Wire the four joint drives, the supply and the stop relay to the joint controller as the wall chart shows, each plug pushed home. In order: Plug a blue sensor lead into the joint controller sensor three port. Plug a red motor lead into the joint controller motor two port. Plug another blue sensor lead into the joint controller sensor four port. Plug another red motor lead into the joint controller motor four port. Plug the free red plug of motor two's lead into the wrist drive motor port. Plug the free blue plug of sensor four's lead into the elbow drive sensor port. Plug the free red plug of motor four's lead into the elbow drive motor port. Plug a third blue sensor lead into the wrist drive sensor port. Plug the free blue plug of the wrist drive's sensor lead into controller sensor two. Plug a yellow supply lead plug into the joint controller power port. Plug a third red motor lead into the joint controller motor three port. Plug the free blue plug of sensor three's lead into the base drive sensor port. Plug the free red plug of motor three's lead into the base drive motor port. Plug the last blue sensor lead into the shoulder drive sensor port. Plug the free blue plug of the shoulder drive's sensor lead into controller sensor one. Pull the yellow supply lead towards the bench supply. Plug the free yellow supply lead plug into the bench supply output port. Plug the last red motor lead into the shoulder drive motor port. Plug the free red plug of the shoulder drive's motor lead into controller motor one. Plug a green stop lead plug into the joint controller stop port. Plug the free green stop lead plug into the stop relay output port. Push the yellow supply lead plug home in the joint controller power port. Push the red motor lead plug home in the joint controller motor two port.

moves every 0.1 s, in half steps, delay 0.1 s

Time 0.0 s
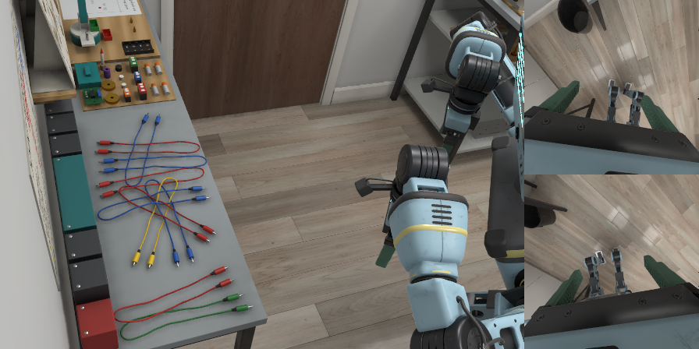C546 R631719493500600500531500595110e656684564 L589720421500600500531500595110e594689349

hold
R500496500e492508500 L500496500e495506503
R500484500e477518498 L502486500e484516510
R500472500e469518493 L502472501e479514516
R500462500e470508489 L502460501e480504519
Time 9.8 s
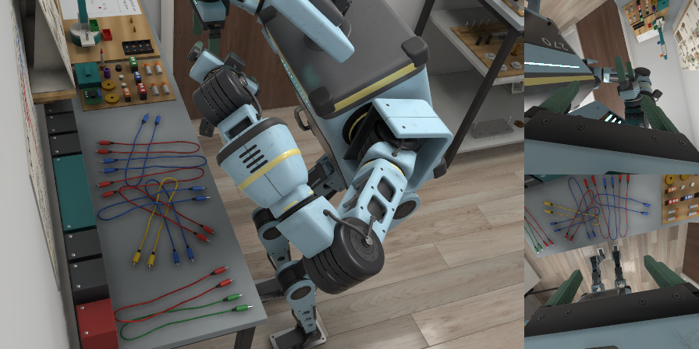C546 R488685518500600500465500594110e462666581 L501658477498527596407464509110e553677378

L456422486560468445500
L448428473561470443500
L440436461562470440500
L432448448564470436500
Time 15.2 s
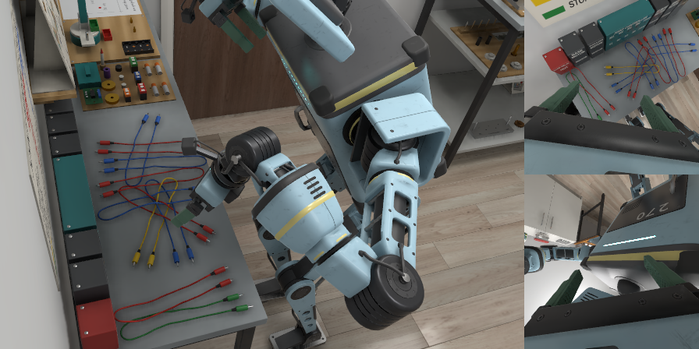C546 R517665506581541457535526590110e462682596 L491711430453586519538500592110e571688372

R486414480502530424500e508532531
R469414480505530421500e510530531
R448416479509532416500e512532532
R428424480510532414500e514530533
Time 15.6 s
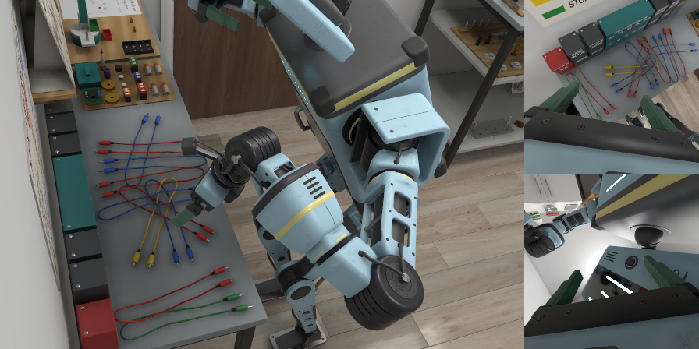C546 R510646501578494438561491579110e464688602 L491711430453586519538500592110e571688372

R410436484512530415500e516526533
R392450486513530411500e517526534
R381466489514530409500
R370488493516528410500
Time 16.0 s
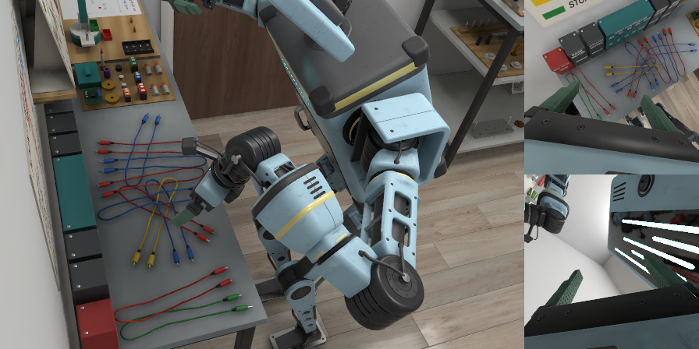C546 R487635498545459421554442561110e467694610 L491711430453586519538500592110e571688372

R367510498518526411500
R364532504518528411500
R367554509518528411500
R377574515519526413500
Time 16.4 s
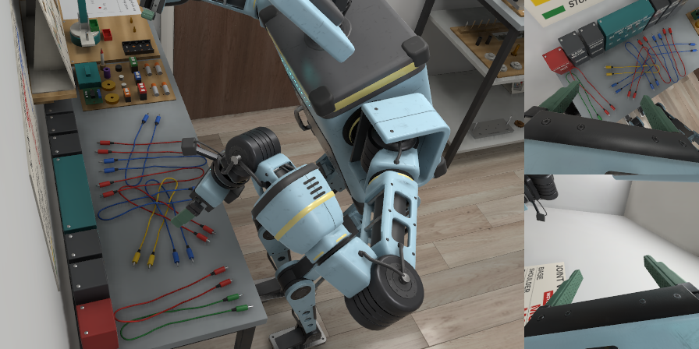C546 R458642499496457410513410543110e472699617 L491711430453586519538500592110e571688372

R387594523519526413500e523514530
R402608530518526415500e524518528
R419618536519526418500e523512525
R434624540522526421500e521508525
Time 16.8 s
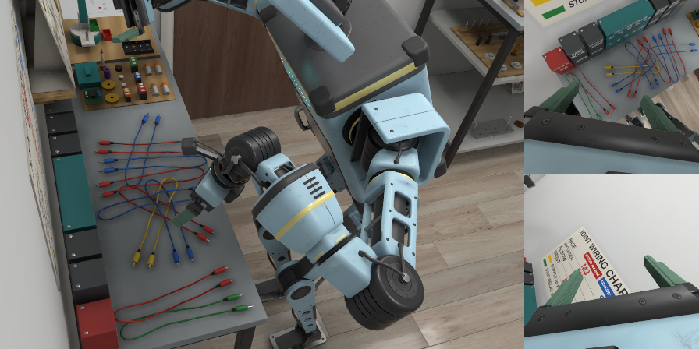C546 R436665505459486410460414532110e477701624 L490711430453586519538500592110e571688372

R454628545521526425500e521506525
R471626549521524431500e522504523 L500500500
R485624552522524434500e521502525
R499616555521522437500e518498519
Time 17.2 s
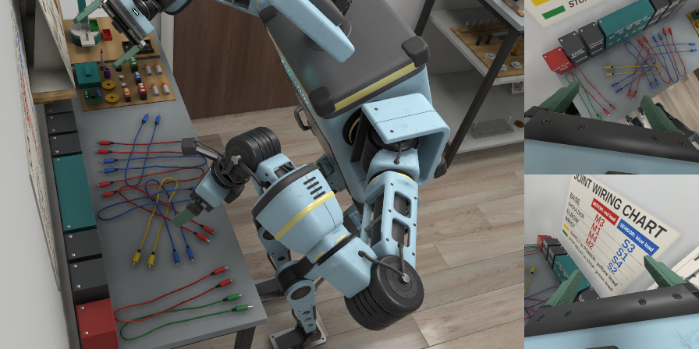C546 R429693515446527420425441531110e482702629 L491711430453586519538500592110e571688372

R512610555522522440500e518502519
R523598555520520445500e516498514
R528588553520518450500e514498514
R533580550521516454500e511498510
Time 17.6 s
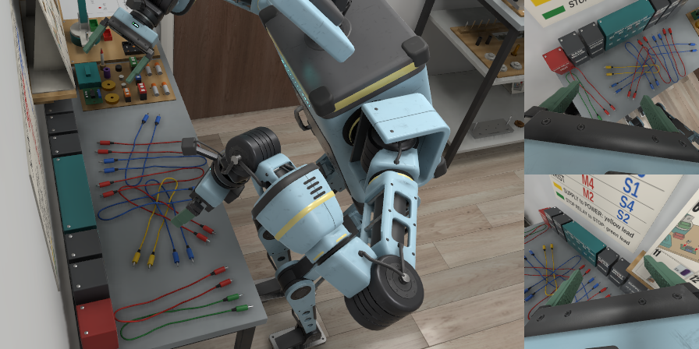C546 R433715528454560435411472537110e486702633 L491711430454586519538500592110e571689372

R535564549519514460500e513498511
R536554543517512466500e511500510
R532546539515512469500e508498507
R530538534513510475500e508498507
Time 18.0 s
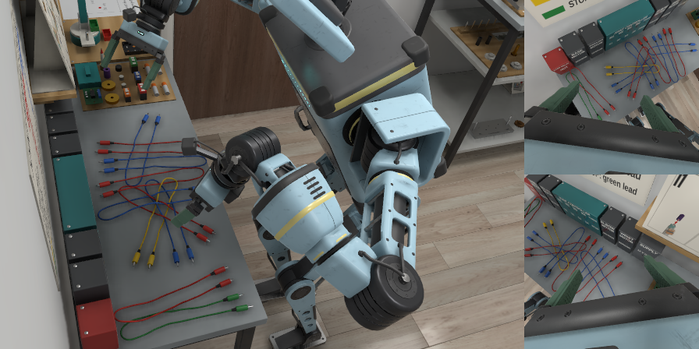C546 R440728538467579448410491543110e489702636 L491711430453586519538500592110e571689372

R526530527512506479500e505500504
R522522523508504484500e507500505
R515514516507504488500
R509508510
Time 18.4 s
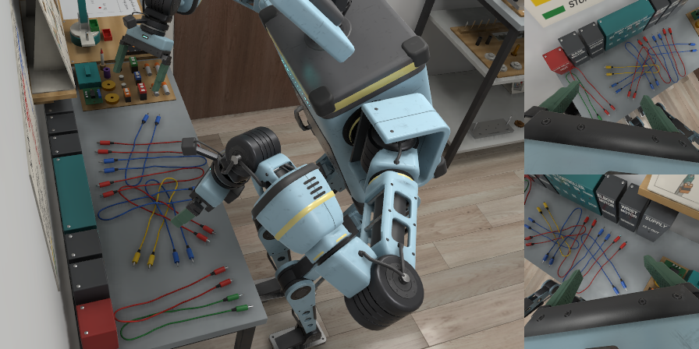C546 R445733543476586455412499547110e490702637 L491711430453586519538500592110e571688372

R503504503
R502502501501500498500
R500500500
hold
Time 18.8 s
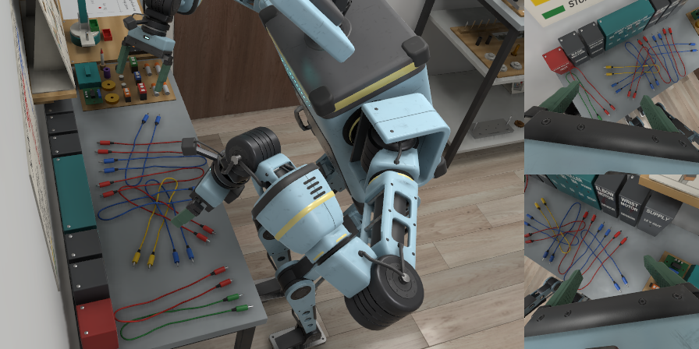C546 R446733543477587456412500547110e490702637 L491711430453586519538500592110e571688372

R498500499500500500460 L500500500500500500460
R500500500499500502460 L502518488500500500460
R500500500499500502460 L503542474500498500460
R500498500502502501460 L505566457500500500460
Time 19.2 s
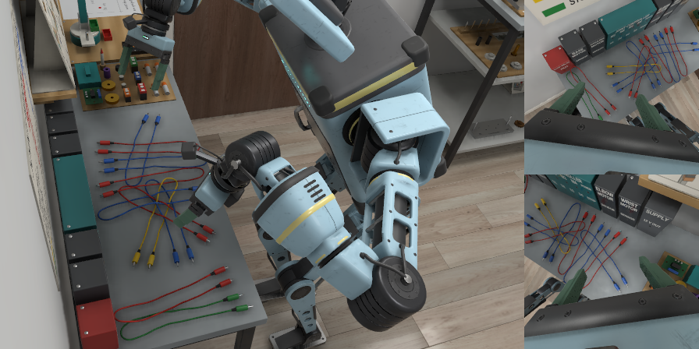C546 R446733543476586456412500547080e490702637 L491715427453586519538500593077e574690371

R498498499502502501460 L505584444500500500460
R499500497500500500460 L505582444500500500460
R498500499500500500472 L506566455
L503540474
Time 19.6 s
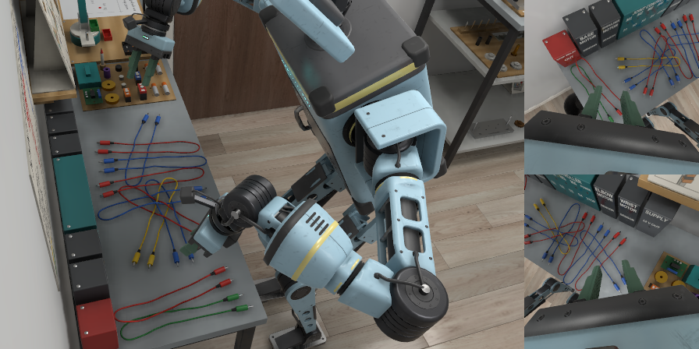C546 R446733543476587456412499548023e490702636 L492732416454586519538500592023e585694371

hold
L499502497
L500500500
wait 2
R521512478500474500500
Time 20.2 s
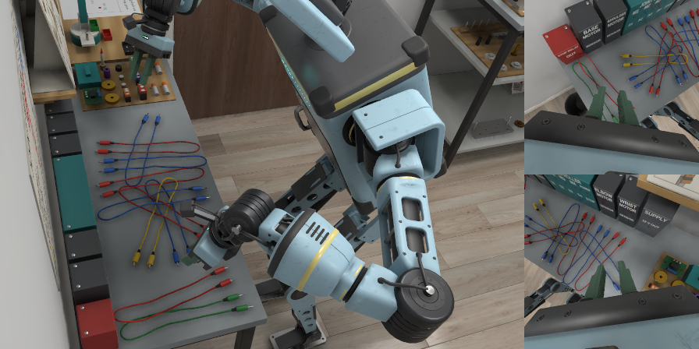C546 R445733543476587456412499548023e490702636 L492734415453586519538500593023e586695371

R541526453500444500500
R556536433500422500500
R567542420500406500500
R574546414500400500500
